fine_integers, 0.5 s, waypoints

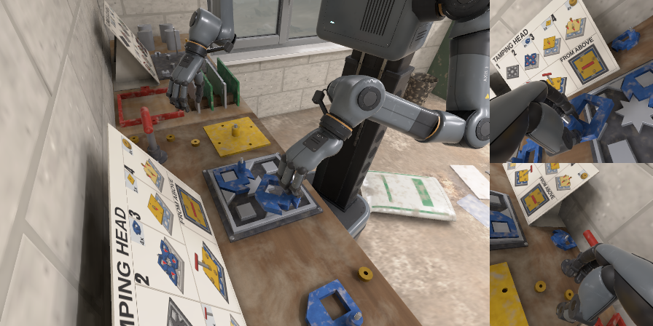R 532 -252 914, 0 0 -100, 97 26 0, 44, tips 17 17 123, 26 77 124, 6 77 124, -15 77 121. L 543 167 899, 4 -2 -100, -99 12 -5, 12, tips 17 -32 123, 25 -63 125, 6 -60 125, -13 -55 121. Camera 906 402 1324, -51 -55 -66, -75 66 2
53173,-25214,91373,-19104,-24877,-6,4362,1705,1670,12348,2628,7688,12440,560,7676,12441,-1532,7749,12118,54257,16732,89882,-20653,23372,-674,1245,1650,-3216,12259,2492,-6254,12460,560,-5969,12480,-1329,-5511,12112

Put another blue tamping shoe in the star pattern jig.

53158,-25236,91375,-19109,-24880,-9,4379,1712,1636,12352,2600,7698,12437,560,7687,12416,-1575,7724,12116,48640,9407,89982,-13318,27880,-950,0,1943,-5415,11407,2393,-4721,11908,560,-5021,12038,-1380,-5577,12114
